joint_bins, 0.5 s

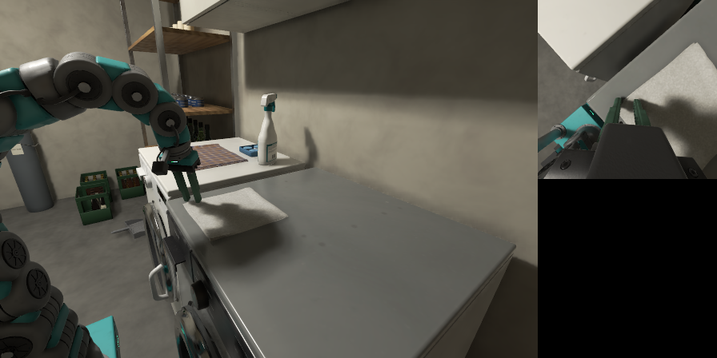R joints 9 -4 -4 20 21 33 -48, 397 62 869, 21 20 -96, 69 -72 0, 22. Torso joints 213. Camera 233 -537 1155, 53 77 -37, 83 -56 2

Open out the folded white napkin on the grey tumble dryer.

127 128 128 129 128 127 128 70 128
